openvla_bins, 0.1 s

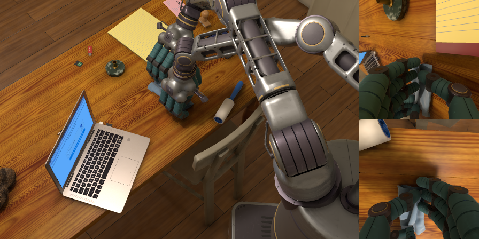R 3 -55 1992, -6 51 86, -71 59 -39, 0, tips 0 -11 230, 37 6 232, 0 15 235, -37 7 232. L -77 -179 2064, -42 82 40, 58 -10 81, 0, tips 0 11 229, 37 -9 232, 0 -16 234, -37 -11 233. Camera 1679, 2 -54 -84

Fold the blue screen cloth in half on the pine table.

129 126 125 129 128 128 1 128 128 128 128 128 128 128 128 128 128 128 128 128 127 127 129 129 127 0 128 128 128 128 128 128 128 128 128 128 128 128
